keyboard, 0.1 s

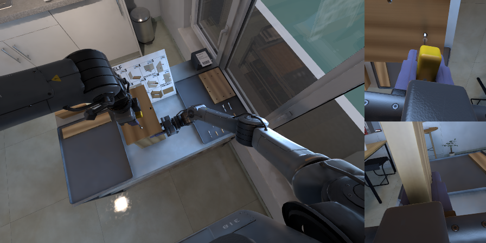R -160 770 204, -92 -1 -40, -40 1 92, 20. L -178 535 197, 0 100 0, 25 0 -97, 26. Base. Camera 966, 0 94 33, 100 0 0

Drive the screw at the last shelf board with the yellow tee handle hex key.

R> x20 L> e12 x26
